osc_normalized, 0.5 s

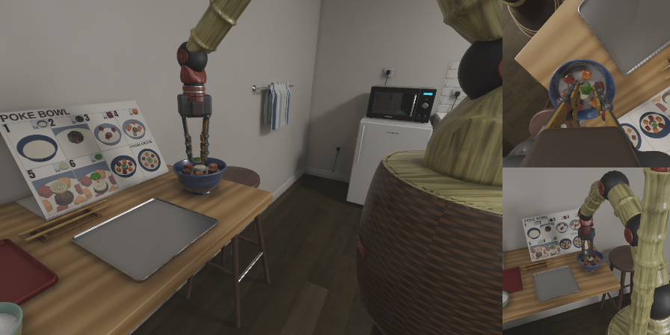R 653 -232 996, 0 1 -100, 87 49 1, 27. Base. Camera 391 498 1242, 12 -93 -35, -99 -13 2

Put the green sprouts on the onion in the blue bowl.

[0.004, -0.138, -0.057, 0.004, 0.000, 0.000, 0.62, 0.000, 0.000, 0.000]
